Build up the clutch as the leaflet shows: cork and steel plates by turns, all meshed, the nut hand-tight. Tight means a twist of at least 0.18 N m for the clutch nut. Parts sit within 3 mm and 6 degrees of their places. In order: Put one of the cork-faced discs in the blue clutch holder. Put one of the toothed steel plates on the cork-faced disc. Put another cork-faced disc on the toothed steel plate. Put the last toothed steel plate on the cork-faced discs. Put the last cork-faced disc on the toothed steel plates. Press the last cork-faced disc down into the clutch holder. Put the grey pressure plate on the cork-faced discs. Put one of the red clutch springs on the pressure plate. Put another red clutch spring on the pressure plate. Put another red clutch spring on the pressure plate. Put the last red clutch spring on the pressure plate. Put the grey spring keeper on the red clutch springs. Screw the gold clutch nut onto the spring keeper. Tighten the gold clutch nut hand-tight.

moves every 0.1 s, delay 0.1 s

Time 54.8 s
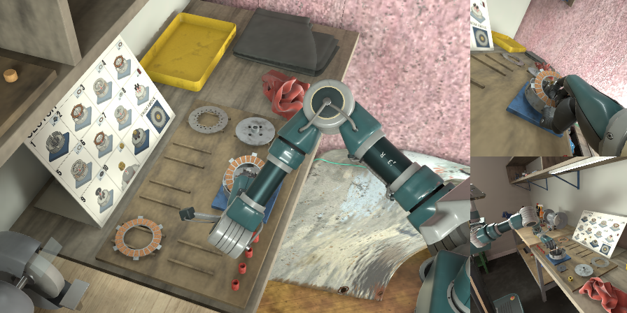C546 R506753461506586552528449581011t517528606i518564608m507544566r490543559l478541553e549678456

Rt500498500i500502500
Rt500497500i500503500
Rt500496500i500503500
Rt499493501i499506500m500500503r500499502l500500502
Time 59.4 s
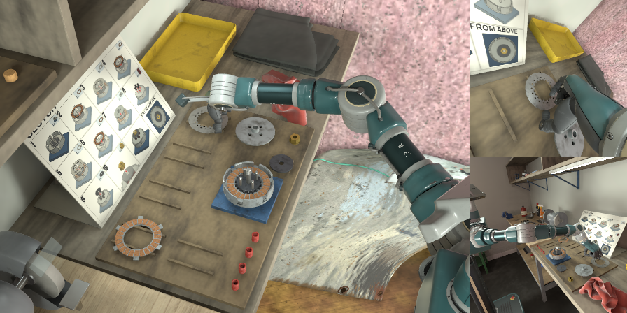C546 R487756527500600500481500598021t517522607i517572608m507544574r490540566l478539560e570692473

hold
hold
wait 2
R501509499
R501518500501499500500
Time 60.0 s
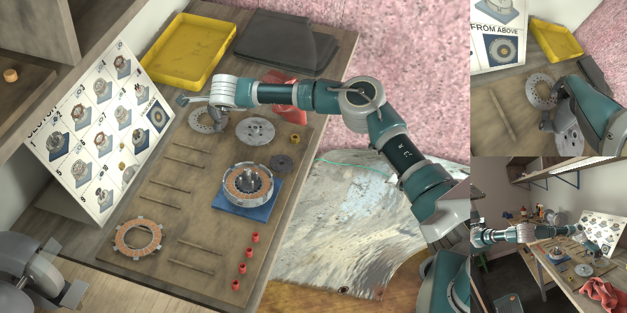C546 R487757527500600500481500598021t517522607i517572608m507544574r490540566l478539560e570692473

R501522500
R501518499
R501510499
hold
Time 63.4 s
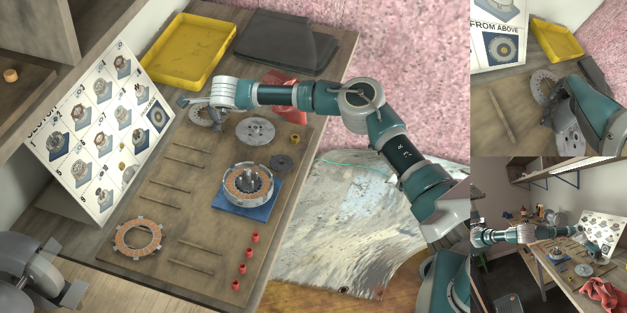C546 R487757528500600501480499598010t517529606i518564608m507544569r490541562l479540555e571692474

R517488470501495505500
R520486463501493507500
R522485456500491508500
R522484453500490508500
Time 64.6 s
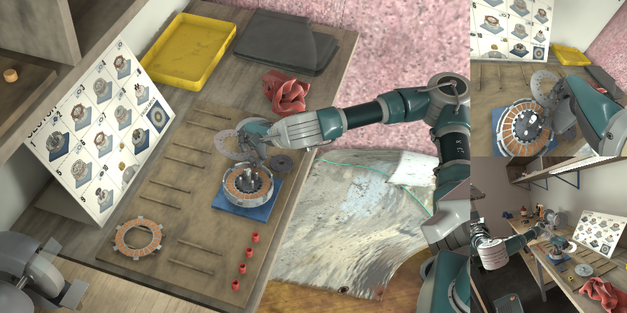C546 R510741481471596498451487586010t517529606i518564608m507544569r490541562l479540555e617696480

R518494462500491507500
R514504472500492506500
R508514484500494504500
R503519493500497503500
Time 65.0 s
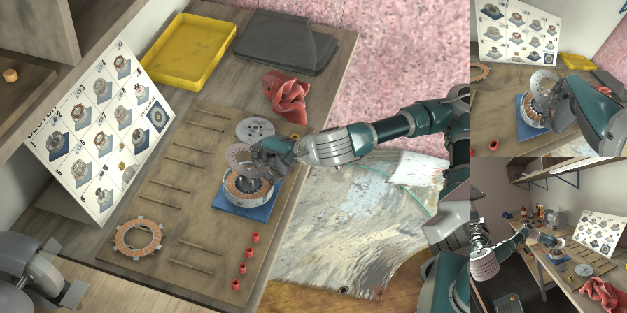C546 R517738466462592495443481580010t517528606i518563608m507544570r490541562l478540556e627701478

R501514498
hold
hold
hold
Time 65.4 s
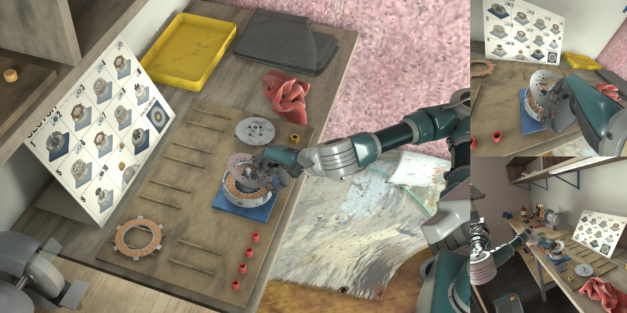C546 R518744464460591494441480578010t517528606i518563608m507544570r490541562l478540556e630703477

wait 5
R499500498
hold
hold
R501499499
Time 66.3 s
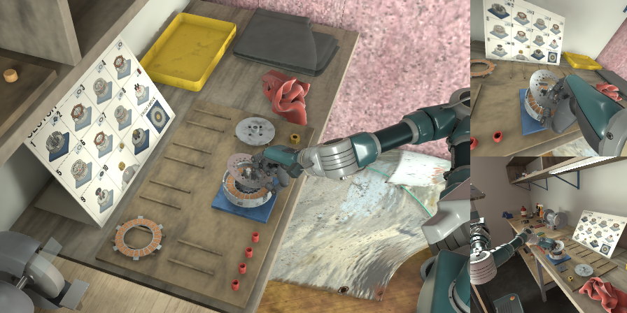C546 R517744464460591494441480578010t517528606i518563608m507544570r490541562l478540556e629703478

R501499499
hold
R501503500499500500500
R501509503497500499500
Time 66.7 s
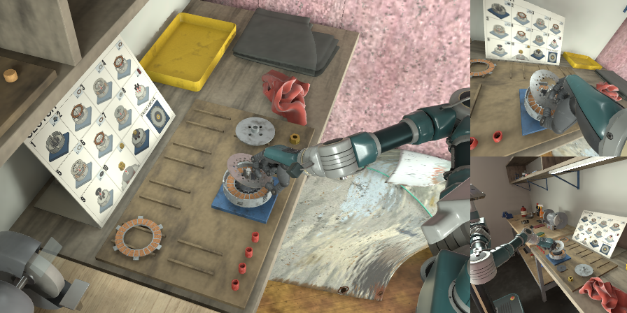C546 R517744464460591493441480578010t517528606i518563608m507544570r490541562l478540556e629703478

R502513504
R501513502498500499500
R501509499
hold
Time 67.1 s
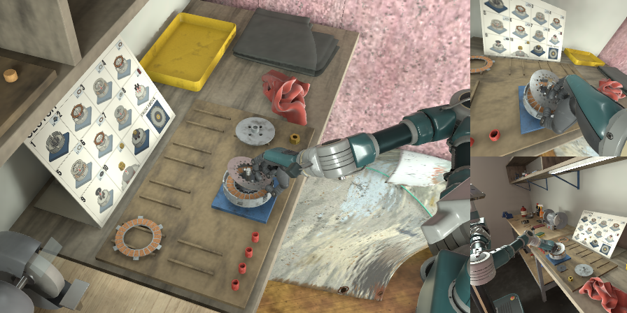C546 R518748466461592490441483579010t517528606i518563608m507544570r490541562l478540556e630704477

hold
hold
Rt501501500i501497498
R501501499t500501500i500499499
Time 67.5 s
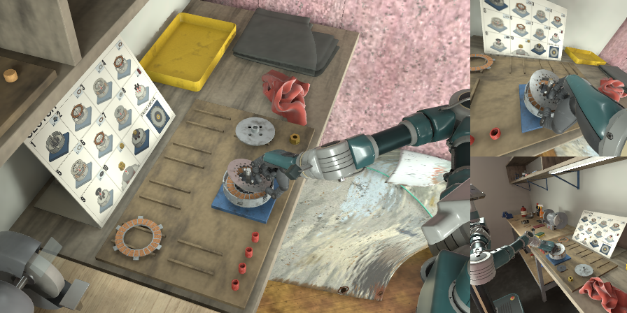C546 R518749465461592490441483579010t517528606i518563608m507544570r490541562l478540556e630704477

Rt500499500i500501500
R500501499t499498500i499502500
R500501500500500500500t499497500i499502500
Rt499497500i499504500
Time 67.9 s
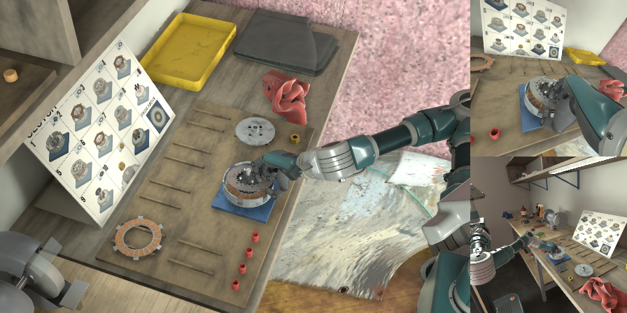C546 R518749465461592490441483579012t517526607i518564607m507544570r490541562l478540556e630704477

Rt500496500i499508501m500500501r500500501
Rt500498500i499509501m500500502r500500502l500500501
Ri498509501m500500503l500499503
Ri498508501m500500503r500500502
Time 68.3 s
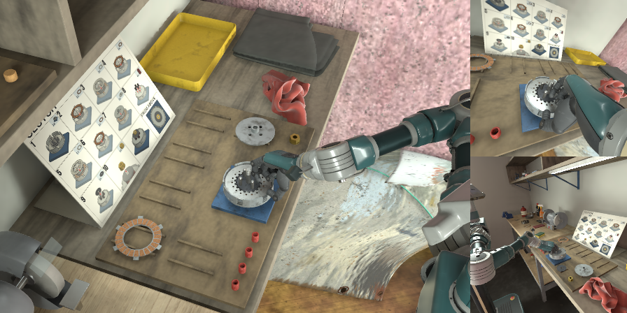C546 R518749465461592491441483579018t516523606i518569607m507544571r490541563l478540557e630704477

Rr500500502
R501500500
R501499500r500499501
R501498500
R501496500i499502501
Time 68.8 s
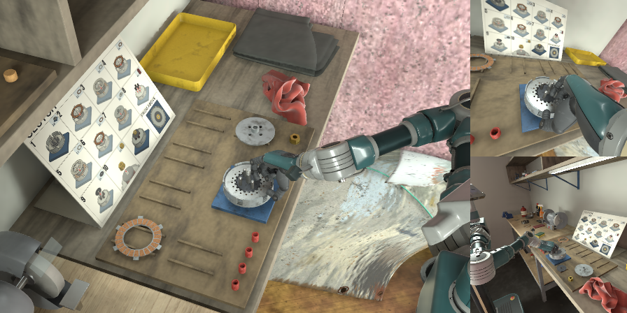C546 R518749465461592491441483579020t516523606i517573608m507544574r490541565l478539559e630704477

R501490500i499501500m500500501
R500483499500500499500i499500500
R499477498501500495500i500498500
R498475498503500490500i500497500
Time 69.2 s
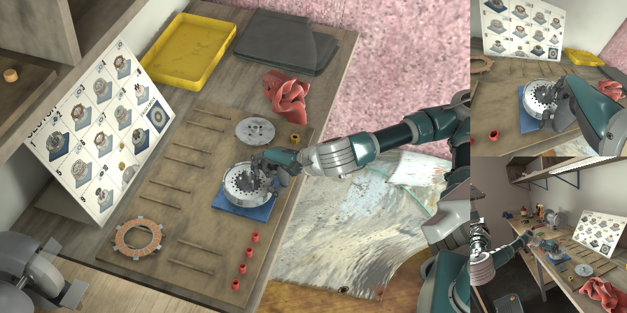C546 R518745466462592490441484579020t516523606i516574608m507544574r490540566l478539559e629703478

R497474498504500485500
R497476498504500484500
R498484498503500489500
R500493498
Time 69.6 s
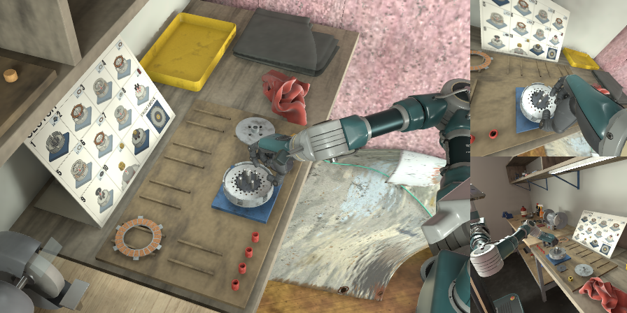C546 R517736466478597495439490578019t516523606i517571608m507544575r490540566l478539559e621697479

hold
R502499499500500500500
R501500499
hold
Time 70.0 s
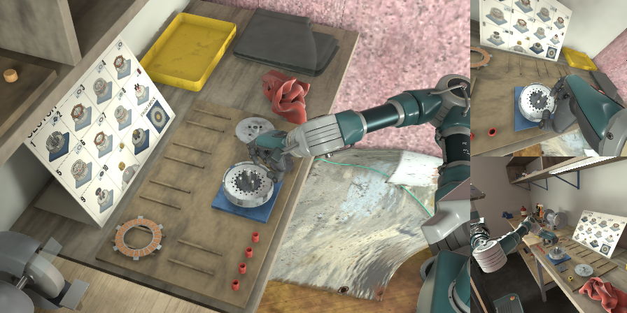C546 R518735465482598496438492578019t516523606i517571608m507544575r490540566l478539559e619696480

hold
R495506503502500497500t499494500i499506499
R490513509503500494500t498488506i498511505e484490501
R485520514504500490500t499485512i499516514
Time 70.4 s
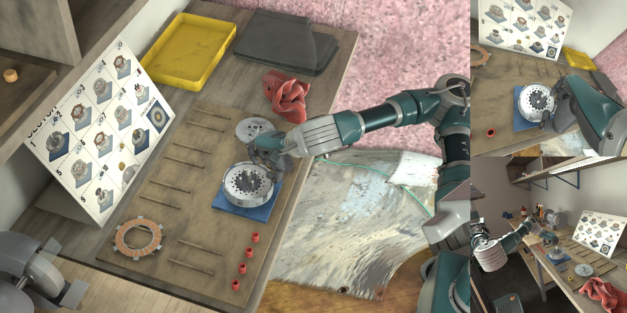C546 R517736467484599497438493578023t516521607i516574608m507544575r490540566l478539559e618695480

R485521516504500490500t499487514i499509513
R490522511504500491500
R495518505503500495500t498497504i500501502
R499513500502500498500
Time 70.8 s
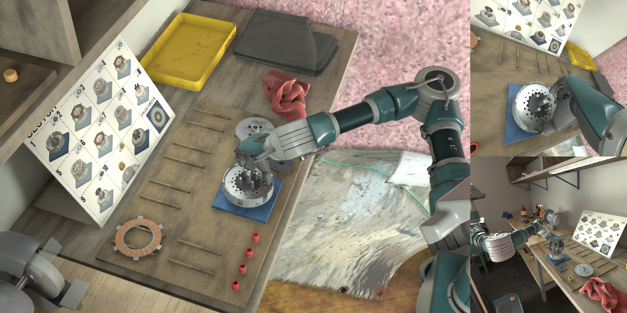C546 R512745472497600502437497578044t515506621i515586622m507544575r490540566l478539559e608691480

R501509499t501500500
R501505498
R501503498500501500500t501499500
R501502498500504500500
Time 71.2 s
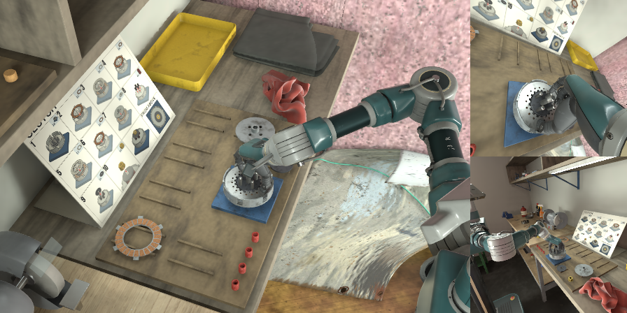C546 R511748472498600503438496578045t515506622i515588622m507544575r490540566l478539559e606691480

R501502499500507500500
R501502499500508500500t500499500
R501500499500508500500t497500500
R501500498500508500500
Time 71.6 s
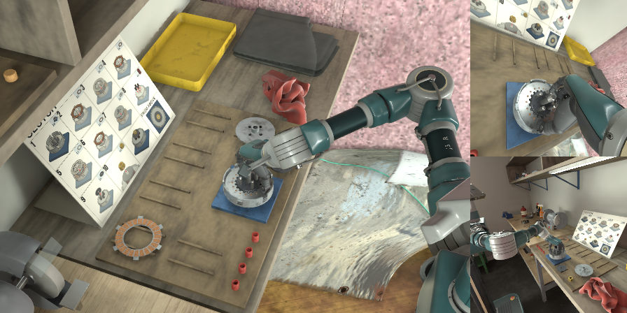C546 R512749473498600503444497583046t514505622i515588622m507544575r490540566l478539559e604691480

R501500498501509500500
R501500498501509500500
R501499498500508500500
R501496498500505500500
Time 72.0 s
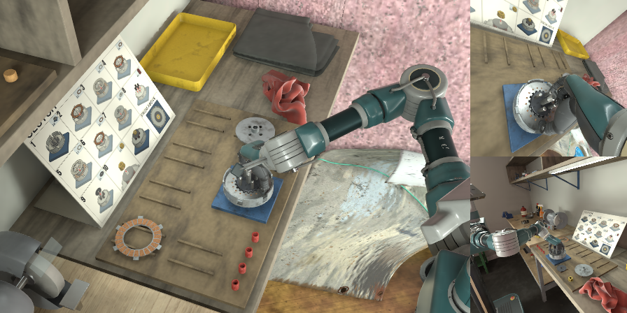C546 R512749472499600503455497589045t510506621i515588622m507544575r490540566l478539559e601690480

R501492499t502500499
R500485499t502500500
R500481499t502500500
R500478499t502500500
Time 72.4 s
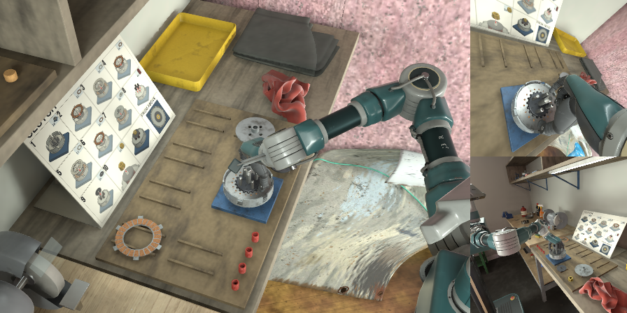C546 R512744472499600503457497590046t513505621i515588622m507544575r490540566l478539559e600688480

R501479499t502500500
R501486499
hold
Rt499500500
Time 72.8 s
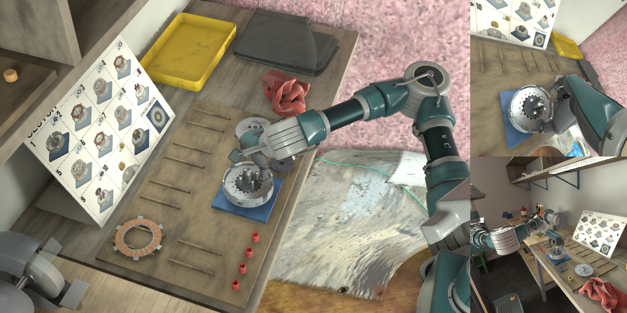C546 R512739472499600503457497590046t515505621i515588622m507544575r490540566l478539559e601687480

hold
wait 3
R492502493500498500500t501504495i500494491
R483504486500495500500t502511486i501489485e484493498
R473507479500491499500t502512486i501489487
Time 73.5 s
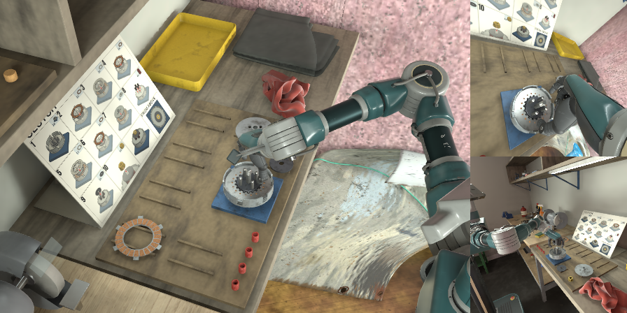C546 R510740471499600503456497590041t514508619i515583618m507544575r490540566l478539559e600687480

R468508475500489499500t501508495i500499500
R463511472499487500500t500509498i501492498m500500498r500500498l501500499
R460511470499487500500t500501498i500498498m499500500r500500501l501500500
R459511469499486500500t500499497i500499496r500500501
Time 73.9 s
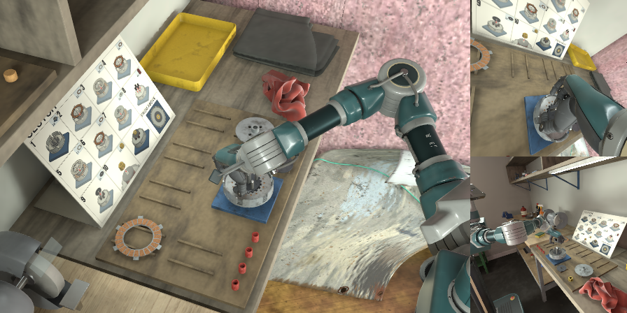C546 R496744461500600502442498582023t516520609i516574610m507544574r490540565l479539559e587684477

R459511469499486500500t501498498i500502499m500500501l500500501e462498487
R459512469499486500500
R459511469500486501500
R459512469500486501500
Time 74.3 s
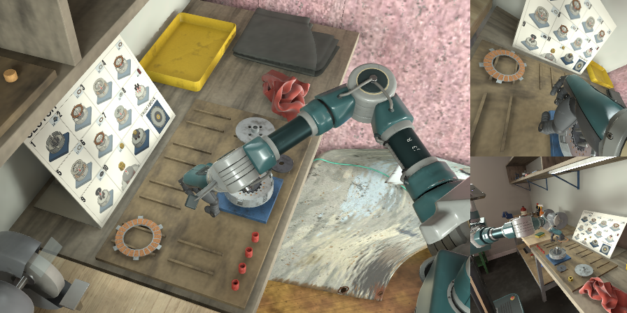C546 R480748449501600501428500569025t517519607i516575608m506544574r490540566l479539560e571683472

R459511470499486500500
R461511472499487500500
R465509474499488501500
R473507479500491501500
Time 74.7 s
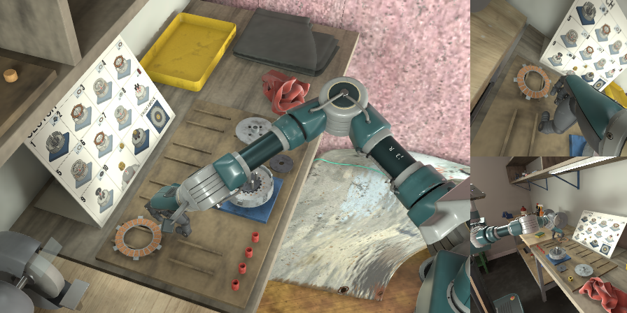C546 R462754436501600500415501553025t517519607i516574608m506544574r490540566l479539560e554686463

R480505484500493501500
R489502491
hold
R501499499500500500500
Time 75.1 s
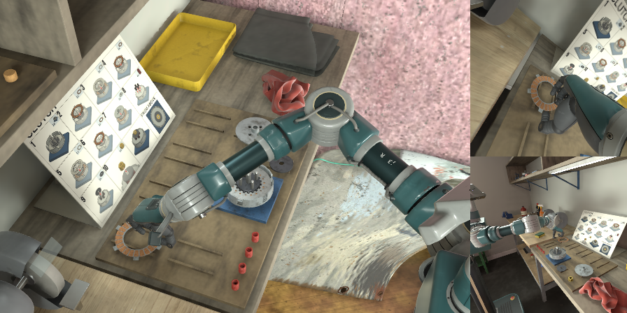C546 R456755432500600500412500547025t517519607i516574608m506544574r490540566l479539560e550688460

hold
hold
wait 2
R502510500500499501500
R503520501
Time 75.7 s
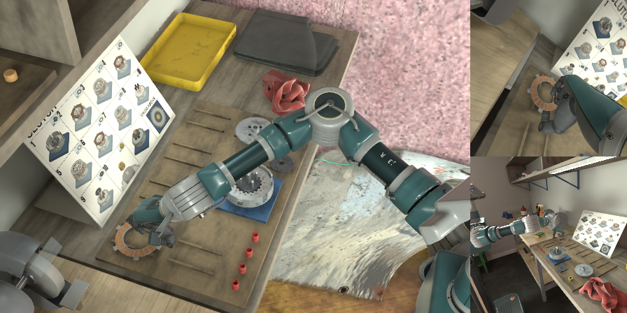C546 R456755432500600500412500547025t517519607i516574608m506544574r490540566l479539560e550688460

R504524502
R502518500e497507499
R501511499
hold
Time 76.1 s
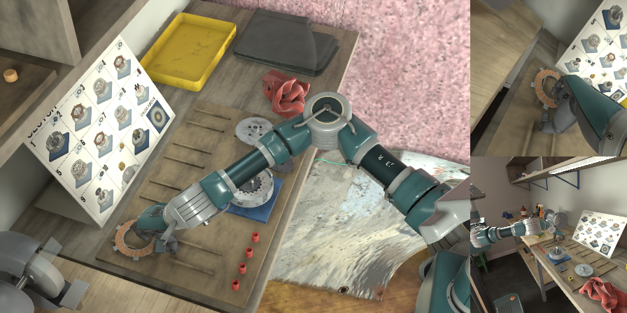C546 R457764433500600500411500546025t517519607i516574608m506544574r490540566l479539560e550691460

hold
hold
Rt500504500i500495500
hold
Rt500504500i500495500
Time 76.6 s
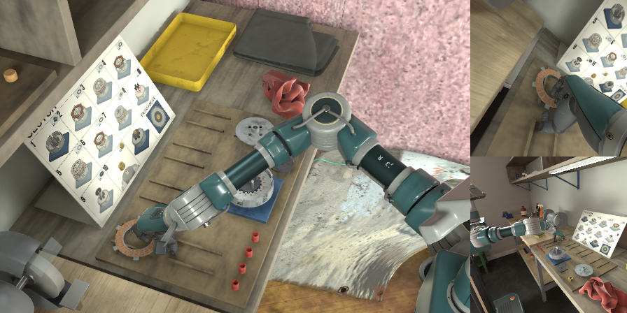C546 R457764433500600500411500546022t517521607i517572608m506544574r490540566l479539560e550691460

Ri500495500
Rt500503500i500495500
Ri501495500
Rt501503500i501495500
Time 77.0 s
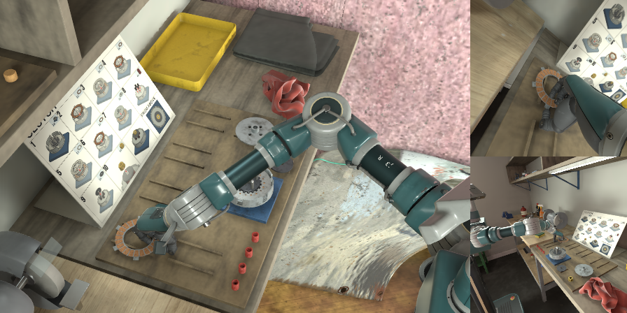C546 R457764433500600500411500546015t517525607i517566608m506544574r490540566l479539560e550691460

Rt501503500i501495500
Rt500499500i500499500
Rt500502499i500497498m500500499r500500499l500500499
Rt500505498i501495497m500500497r500500497l500500497
Rt500507497i501494496l501500497
Rm500500497r500500497
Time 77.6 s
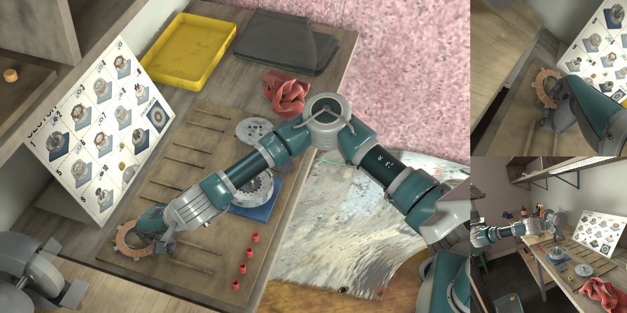C546 R457764433500600500411500546012t517527606i518563608m506544573r490540565l479539559e550691460

Ri501494498m500500497r500500497l501501498
R501496499t500502499i500495499m500500497l500500498
R501492499t500502499m500500497r500500497l500500498
R500486499
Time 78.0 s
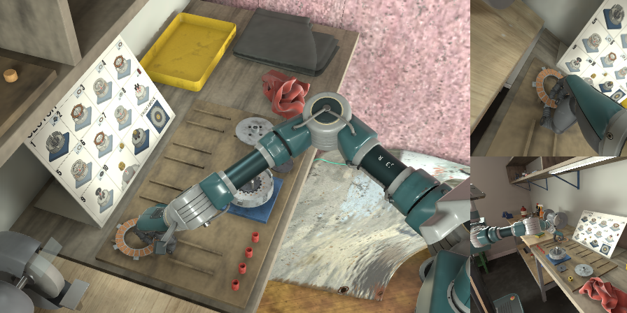C546 R457764433500600500411500546010t517529606i518564608m506544569r491540562l479540555e550691460

R501479499i501495498r499501499l500501499
R501480499
hold
R500497499
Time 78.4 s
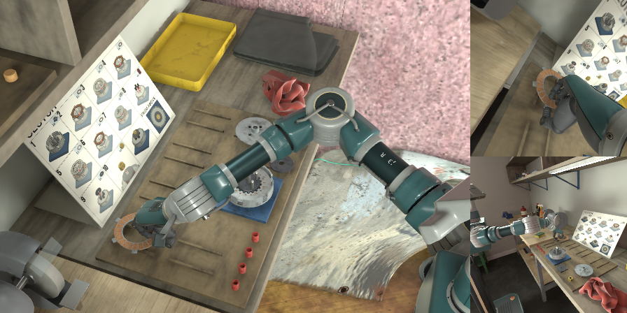C546 R457757433500600500411500546010t517528606i518563608m506544568r490540560l479540554e551688461

R500499499
hold
R503499499501501500500
R509497503503506501500
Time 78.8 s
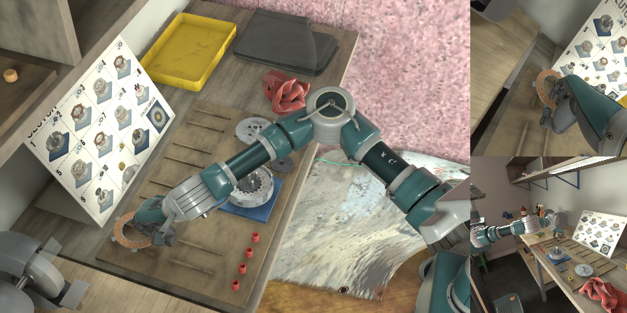C546 R457757433500600500411500546010t517528606i518563608m506544568r490541560l479541554e551688461

R517495507505512502500
R523493510507516502500
R524493510508518502500
R524493510508518502500
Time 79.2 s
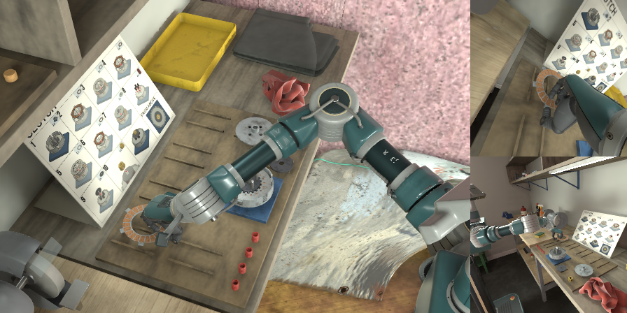C546 R464755437498600507421494560010t517528606i518563608m506544568r490541560l479541554e553685462

R524494510508518502500
R524493511508518502500
R524493511507519501500
R524493511507519501500
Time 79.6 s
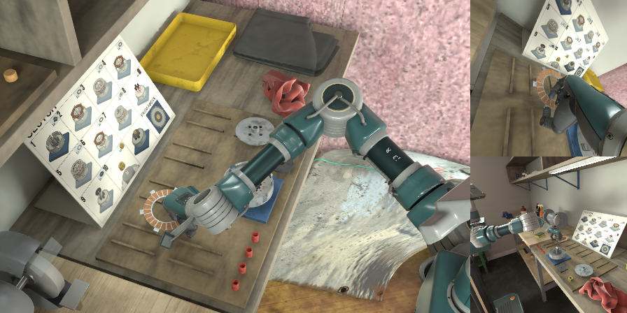C546 R473752442497598518438484577010t517528606i518563608m506544568r490541560l479541554e554683462

R524494511508518501500
R524494510508518502500
R524494510508518502500
R524493511508519501500e496497496
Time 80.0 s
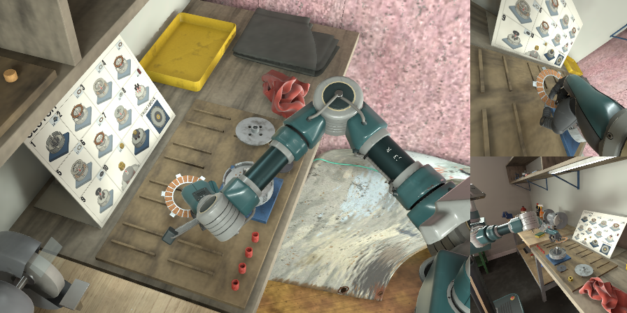C546 R481750447500596526457476587010t517528606i518563608m506544568r490541560l479541554e554682461

R524493511508519501500e496497496
R523493511508518502500e497498497
R524494511508518502500e497496496
R523494511508518501500e497490494
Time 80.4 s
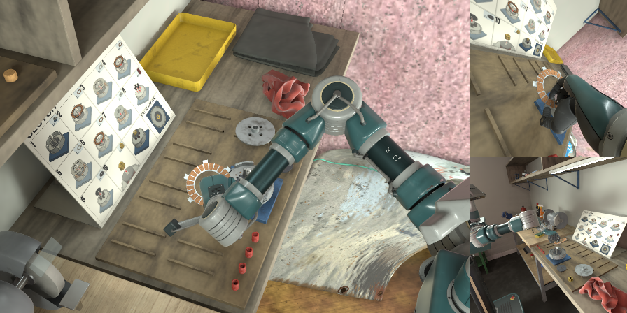C546 R491748452505593535481466592010t517528606i518563608m506544568r490541560l479541554e553681460

R523493511507519501500e496488492
R523493511507519502500e497487492
R523494511507518502500e496485490
R519499509507516501500e493488489
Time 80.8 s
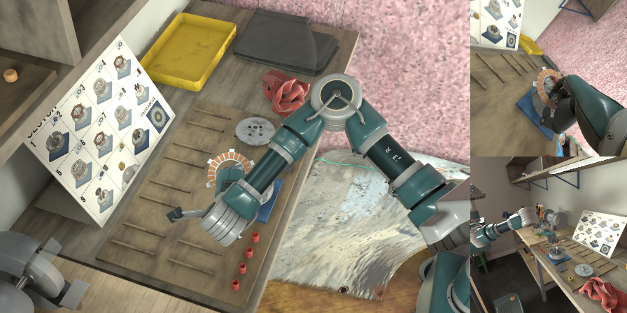C546 R502745458514589543509456589010t517528606i518563608m506544568r490541560l479541554e552675457

R514502506506514501500e491493489
R508503503e494498493
R503501500502503500500
hold
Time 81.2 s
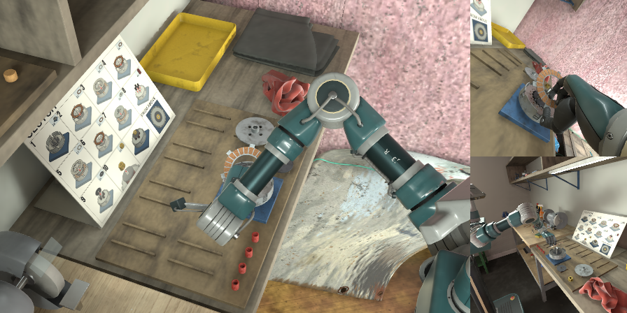C546 R506746461519587546523451584010t517528607i518563608m506544568r490541560l479541554e550673454

hold
hold
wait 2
R501506499499500500500
R501513500499500499500
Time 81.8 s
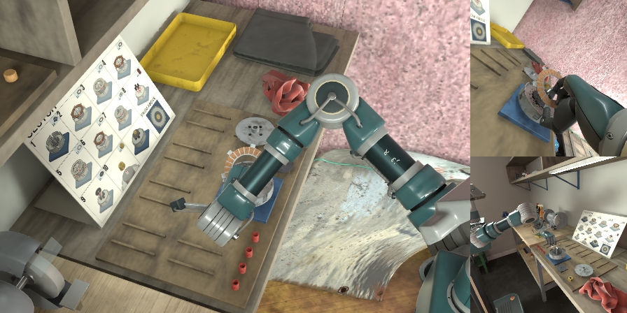C546 R507746461520586546523450583010t517528607i518563608m506544568r490541560l479541554e549673454

R501516500
R501512500
R501507499
hold
